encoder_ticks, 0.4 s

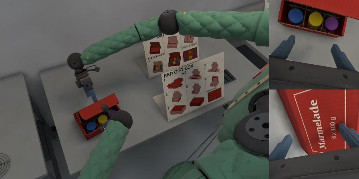R joints 70 4 -97 56 -68 84 -23, 778 160 145, -55 19 -82, -77 27 58, 110. L joints 51 61 -89 128 26 -60 63, 586 223 160, 47 -16 -87, -33 -95 0, 85. Torso joints 922. Base. Camera 227 562 1076, 34 -50 -80, -80 -60 4
2849,2099,939,2686,1272,3001,1781,110,2624,2744,1035,3508,2342,1363,2763,85,922,0,0,2048

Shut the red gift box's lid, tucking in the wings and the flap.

2850,2099,938,2689,1270,2999,1783,110,2673,2725,1036,3485,2492,1309,2698,88,922,0,0,2048
